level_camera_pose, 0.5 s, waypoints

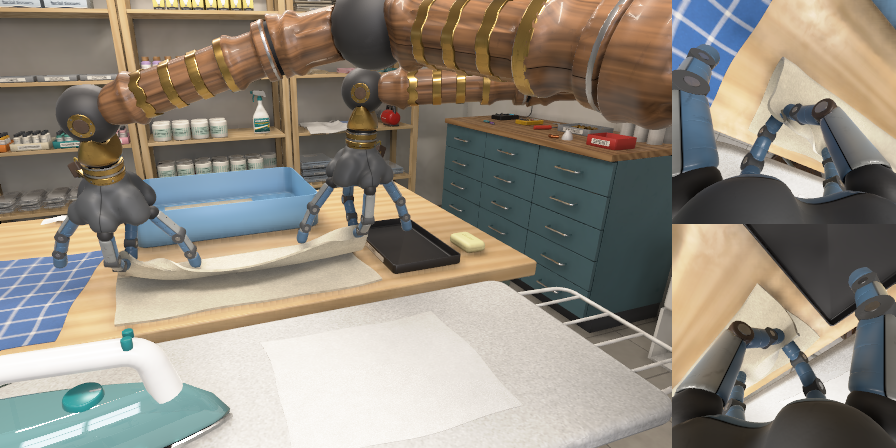R 37 340 875, -4 100 6, 31 7 -95, 1, tips 0 -13 175, 116 0 177, 1 8 173, -116 0 177. L -379 339 738, -10 95 30, -9 -31 95, 0, tips 0 12 176, 115 0 177, 6 -7 173, -115 0 176. Camera 424, -1 35 94, 100 2 0
R509585469496600506531507405001t500500500i500500500m500500500r500500500 L405585434490595530491469595000t500500500i500500500m500500500r500500500

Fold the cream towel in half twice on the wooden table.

R512590460500600500532500405000t500508494i504500498m499489491r496500498 L408590425490595530491470595000t500489492i505500498m494512490r495500498
